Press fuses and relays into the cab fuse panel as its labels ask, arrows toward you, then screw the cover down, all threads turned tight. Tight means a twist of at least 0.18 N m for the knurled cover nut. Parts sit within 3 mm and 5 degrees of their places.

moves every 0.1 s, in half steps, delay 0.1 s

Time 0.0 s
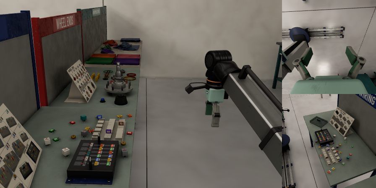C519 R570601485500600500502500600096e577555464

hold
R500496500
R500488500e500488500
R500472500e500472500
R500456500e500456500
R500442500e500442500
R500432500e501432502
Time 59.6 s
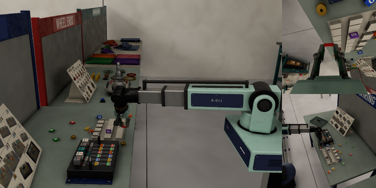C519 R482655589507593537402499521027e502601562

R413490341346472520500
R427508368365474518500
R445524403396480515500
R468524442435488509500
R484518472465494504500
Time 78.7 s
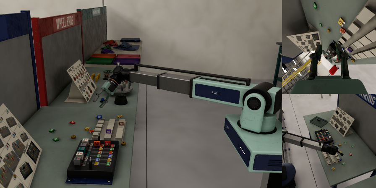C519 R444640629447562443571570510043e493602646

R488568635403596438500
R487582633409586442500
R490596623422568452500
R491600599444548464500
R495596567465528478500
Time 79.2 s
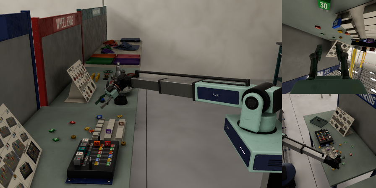C519 R441653655435552445572518433043e495620669

R499574539482514488500
R499544518
R500520506498502496500
hold
R500502500
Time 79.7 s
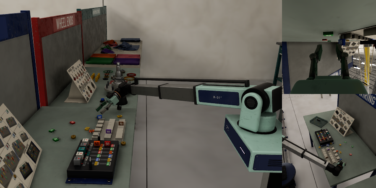C519 R440666664433550445564500423043e495633677

hold
hold
R500514500500494500500
R501526502500490500500
R501538502
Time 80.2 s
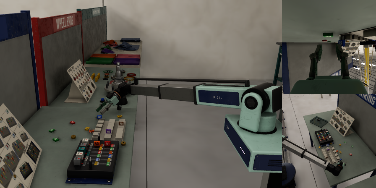C519 R440667664434550444565500424043e494633677

R501540502
R500534500
R500526500
hold
hold
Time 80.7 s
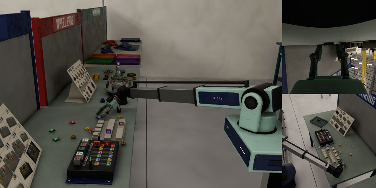C519 R440674664436550442567500426043e493639679

hold
R500500500500500500473
hold
R500500500
hold
hold
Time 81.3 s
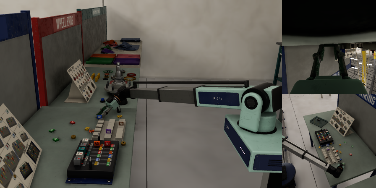C519 R440675664436550442567500426028e493640679

hold
R500496500
R500486500
R500470500
R500454500
R500452500
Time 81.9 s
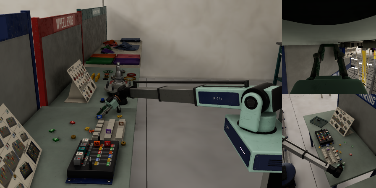C519 R440673664436550442567500426027e493639679

R500466500
hold
hold
hold
hold
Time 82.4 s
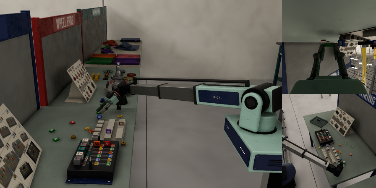C519 R440667664436550442567500426027e493633679

R503468481507498497500
R509438458515494494500
R515416416527488487500
R523416382537482479500
R529426359544480471500
R532436345547478466500
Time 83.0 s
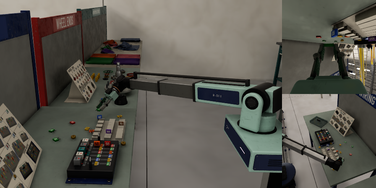C519 R442656654442560445571504430027e492618668

R533448337548478465500
R534458335551476466500
R535464332552476468500
R535468332554476467500
R534476330554476469500
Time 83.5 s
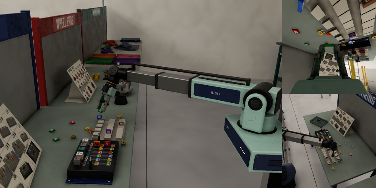C519 R448646622466587463582508444027e488596629

R534480330555476471500
R534486330557474475500
R534490330557472477500
R534498330558472478500
R533504331558470478500
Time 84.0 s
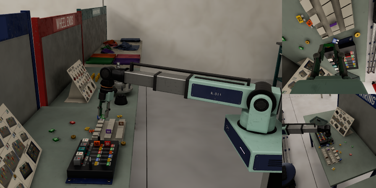C519 R455642589488599496592510462027e486586582

R533514331559470480500
R531524334560468482500
R530542345556468484500
R525556365550470484500
R520566401536478483500
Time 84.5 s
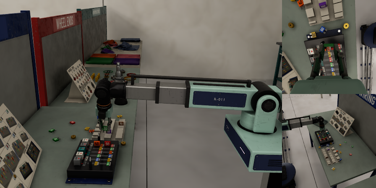C519 R462646556498594534599508486027e488592535

R512566435524484486500
R506550467
R502530484504496494500
hold
hold
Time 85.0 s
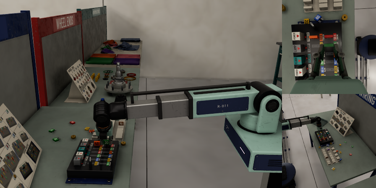C519 R464656542500587550600501498027e489605516

hold
hold
R500506500
R500512500
R500518500
R500520500
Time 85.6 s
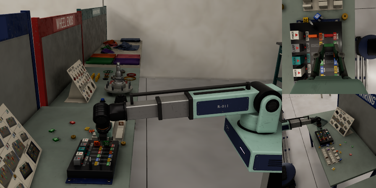C519 R464658542501587550600500498027e489606515

R500520500
R500520500501500502500
R500524500
R500526500
R500524500
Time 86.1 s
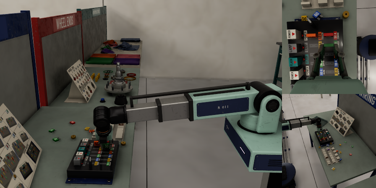C519 R464661542500586550600501498027e489609515

hold
hold
hold
R500506500
R500498500
R500496500
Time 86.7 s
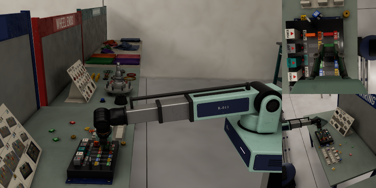C519 R464662542500586551600501498027e489610515

hold
hold
hold
R500496500500500500515
R500496500500500500510
hold
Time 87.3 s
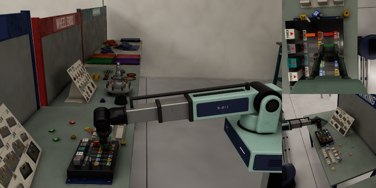C519 R464662542501587550600500498028e489610515

hold
hold
hold
R500490500
R500472500
R490446517493504503500
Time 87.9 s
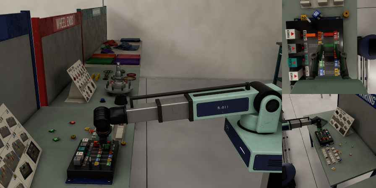C519 R464661542501587550600500498038e489609515

R472422548480512510500
R449418586466520516500
R430432615452526520500
R416452634443530519505
R410470645441530520500
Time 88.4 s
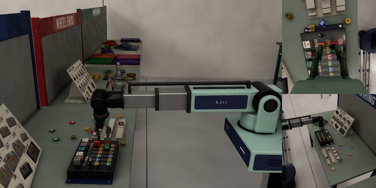C519 R458649552498593536599506489038e484595531

R408482650439528521500
R409490652440526522500
R409496652440524522500
R407502653441524524500
R407508653443524525500
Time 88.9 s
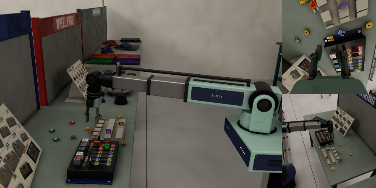C519 R440645581489599497594510467043e470589575

R407512653444522527500
R407518653444522527500
R408526650443520530500
R408534650445522529500
R410542649446520531500
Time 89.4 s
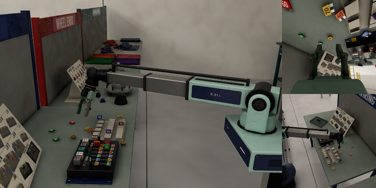C519 R421648610469588463586508449043e461597620

R415552641449520528500
R421564629452518526500
R437574604461516520500
R457578574472512511500
R475564545483508505500
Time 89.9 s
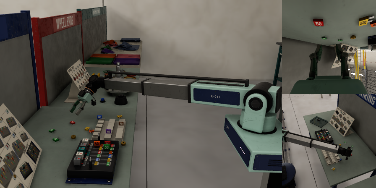C519 R405658637449564442577503437043e454619656

hold
R495518509496502502500
hold
hold
hold
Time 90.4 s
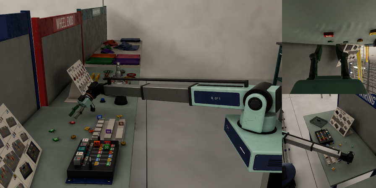C519 R402666643446557439575500434043e452629663

hold
R502514499
R502526499
R502538499
R500540500
R500534500
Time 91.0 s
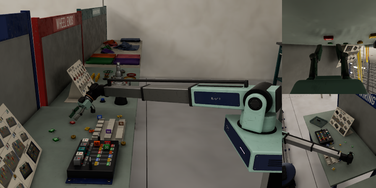C519 R402670643446557439575500434043e452632663

R500526500
hold
hold
hold
R500500500500500500473
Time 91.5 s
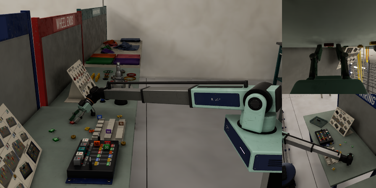C519 R402674643446557439575500434043e452637663

hold
hold
hold
hold
hold
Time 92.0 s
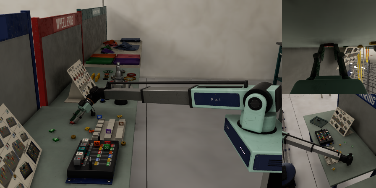C519 R402674643446557439575500434028e452637663

R500496500
R500486500
R500470500
R500454500
R500452500
R500466500
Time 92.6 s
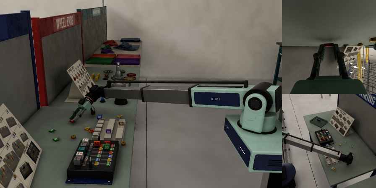C519 R402671643446557439575500434027e452633663

hold
hold
hold
hold
R512472476517484515500
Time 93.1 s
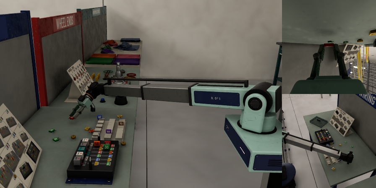C519 R402666643446557439575500434027e452630663

R526446446534464529500
R544430406555438549500
R559434379567418563500
R564444361573402574500
R570454355575394577500
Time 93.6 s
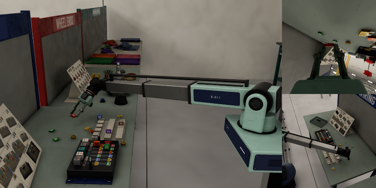C519 R408656629450561439587537467027e456620652

R571462352573388578500
R571468352571386579500
R571474352569382578500
R571480352564380578500
R571484352560378577500
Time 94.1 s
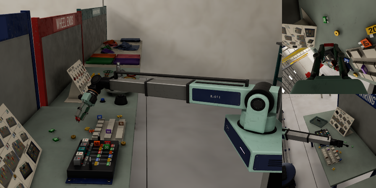C519 R423650599463569438546572552027e464609625

R572488354555376577500
R572492354551374576500
R572496354546370576500
R570502355541368574500
R570508355536366572500
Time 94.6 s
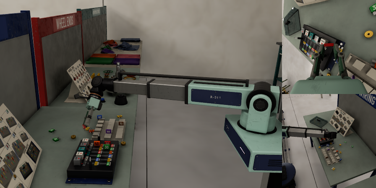C519 R437648570478576439452546575027e471603598

R566520361529370566500
R564530372524378559500
R551544397516400543500
R537550427508426529500
R521540457504456516500
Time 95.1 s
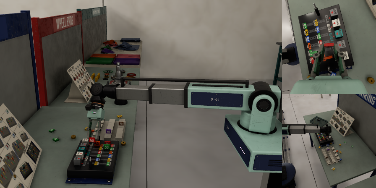C519 R449653545495582442401505516027e476604572

hold
R505510491
hold
hold
R500500500
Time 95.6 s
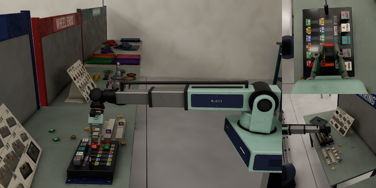C519 R451657541499582443400500502027e476608567

R500500500
R500506500
R500512500
R500518500
R500520500
R500520500
R500522500
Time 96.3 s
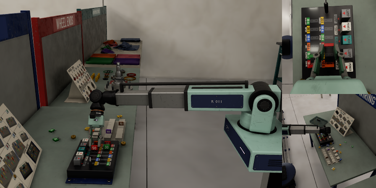C519 R451659541499582443400500502027e476610567

R499526498500498500500
R500526500
R500524500
hold
R499514498502500499500
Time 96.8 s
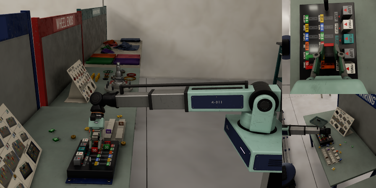C519 R451662542499581442400500502027e476613568

hold
hold
R499506498
R499498498
R500496500
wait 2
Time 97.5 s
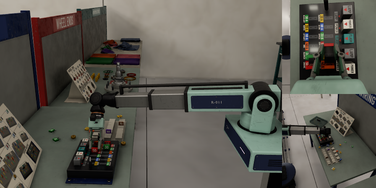C519 R451662542499582442400500502027e476612568

R500496500500500500514
R500496500500500500510
hold
R500498500
R500498500
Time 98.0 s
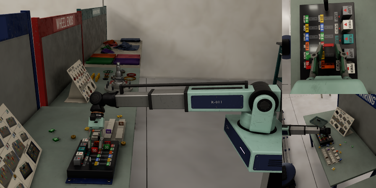C519 R451662541499582443400500502038e476612567

R500482500
R501458508
R507436543505496507500
R512424588510492513500
R520434632513488516500
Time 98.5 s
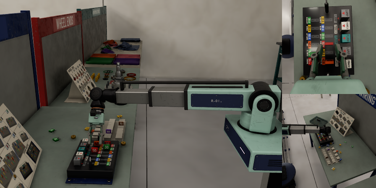C519 R451655545498583444400498501038e476607569

R525452662515488515505
R527474677515486511500
R527486683516486507500
R528496685517484504500
R530504684516482502500
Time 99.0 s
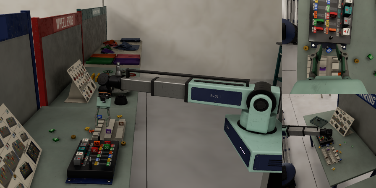C519 R456647577495587452401490491043e481597591

R530510684513482501500
R530514684513482499500
R528518685510482498500
R530520684509480496500
R529524683508480494500
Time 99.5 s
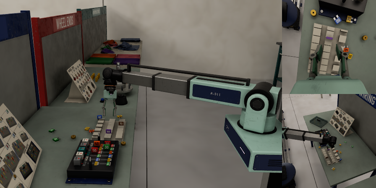C519 R462649613500591459403491478043e482596620

R529530683506480493500
R528536681505480491500
R530542678503480490500
R528548668501480491500
R526552654499482492500
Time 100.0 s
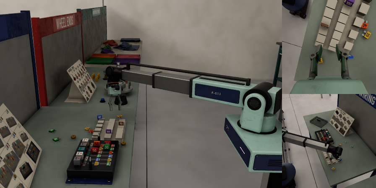C519 R467656649510592463406496465043e481601651

R521558621497484493500
R516558586497490493500
R509542548498494494500
R504524524
R501510508499498498500
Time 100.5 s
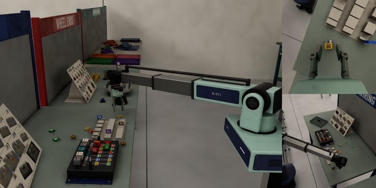C519 R471666669518591462410499457043e479611673

hold
hold
hold
R500512500
R498526501500498500500
R498536501
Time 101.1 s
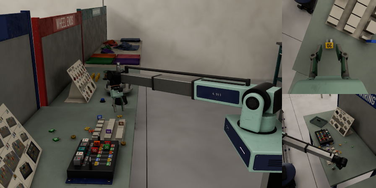C519 R471667670518591462410500457043e478613674

R497540499
R500532500
R500524500
R500516500
hold
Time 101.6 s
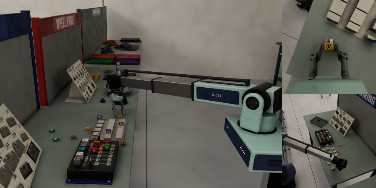C519 R470673670519590462410500456043e478619674

hold
R500500500500500500473
hold
hold
hold
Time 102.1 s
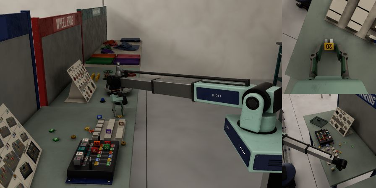C519 R470674669519590462410500456041e478620674

hold
hold
hold
R500490500
R500480500
R500462500
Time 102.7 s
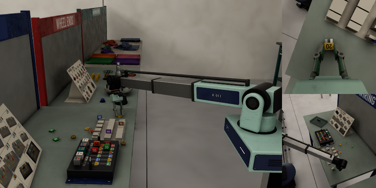C519 R470674670519590462410500456027e478619674

R500450500
R500458500
hold
R500490500
hold
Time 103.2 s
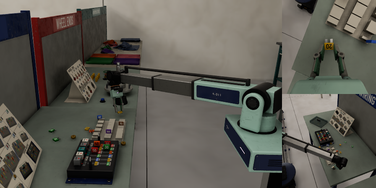C519 R471667670519591462410500456027e478613674

R500498500
hold
R500496494502500499500
R499478470511504495500
R498458436520506490500
R497446393532510483500
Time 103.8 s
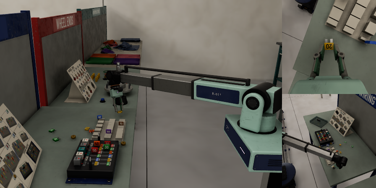C519 R470665667519591464410502457027e478612673

R496444359541512474500
R496452337548514474500
R494460327552516474500
R495468323554516478500
R494472321557514481500
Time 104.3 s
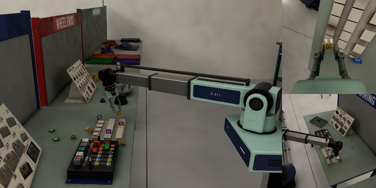C519 R470655639532594489409527469027e473601636

R494476321557512485500
R494478321558510489500
R494480321559508495500
R493482319560506499500
R493486319561504505500
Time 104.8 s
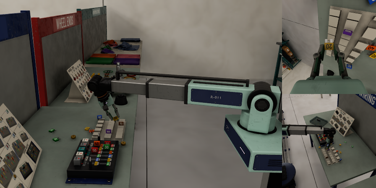C519 R468651604540589523410543491027e469599587

R491488320560502510500
R491492320560498514500
R491494320560496519500
R490498318557492524500
R490500318557490529500
